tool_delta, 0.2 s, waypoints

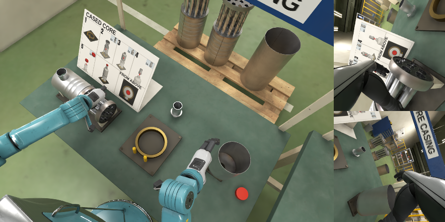R 175 713 143, 47 88 0, 36 -19 91, 96, tips 15 -36 106, 21 130 107, 4 130 108. L -261 841 439, -36 89 27, -60 0 -80, 96, tips 15 12 123, 21 -106 124, 4 -106 125. Base. Camera 956, 5 90 43, 100 -6 0

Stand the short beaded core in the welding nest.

R500501500500500500500t500500501i500500500m500500500 L500499531501500500500 B500501500
